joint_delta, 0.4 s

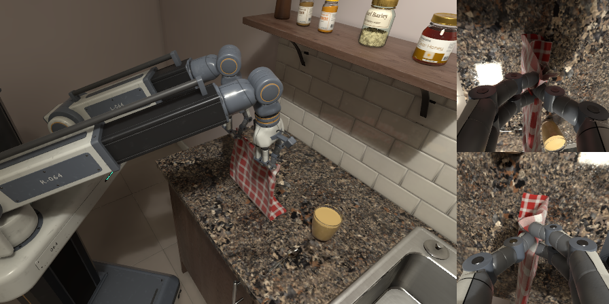R joints -25 107 239 3 -95 152, 663 129 246, 16 14 -98, -58 -79 -21, 0, tips 0 -7 146, 12 3 147, -12 5 146. L joints 7 113 90 -6 -105 -147, 548 252 245, 12 11 -99, 74 66 16, 0, tips 0 8 144, 12 -1 145, -12 -2 146. Torso joints 692. Camera 646 -485 744, -14 78 -61, 98 19 2

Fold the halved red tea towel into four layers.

R513456452488488487501t500534476i500472483m500475485 L464443454516504545500t500471481i500520488m500524486
